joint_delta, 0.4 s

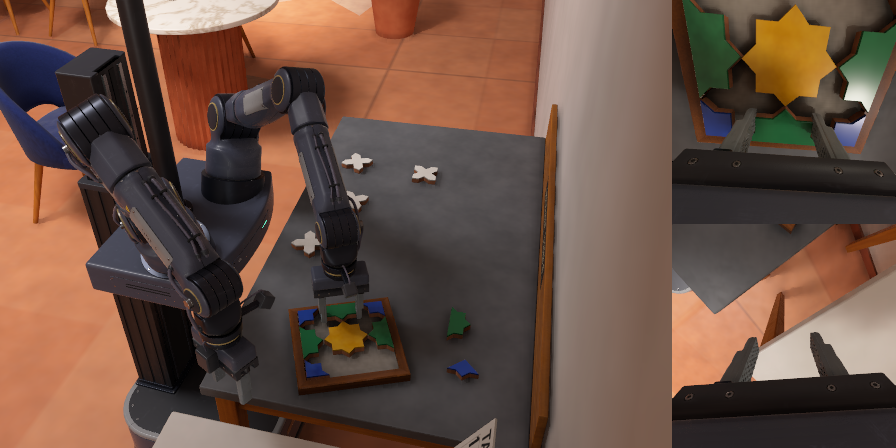R joints 44 15 8 97 -21 58 -91, 359 -490 129, 0 1 -100, 90 -44 0, 60. L joints -42 71 3 65 -20 59 -8, 454 -185 30, 1 0 -100, -90 -44 0, 62. Torso joints 482. Base. Camera 783 -1139 1044, -26 75 -61, 95 31 -3

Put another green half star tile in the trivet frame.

L501503499501499496501489
